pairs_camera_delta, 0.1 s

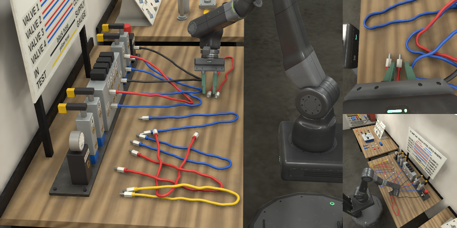R 140 -86 1976, -2 100 6, -99 -2 12, 26. Base. Camera 1025, -5 -84 -54

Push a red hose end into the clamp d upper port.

position x=+0 y=+1 z=+0 rotation rx=-0.1 ry=-0.2 rz=+0.1 grip=-26 | base forward=+0 left=+0 turn_left=+0.0
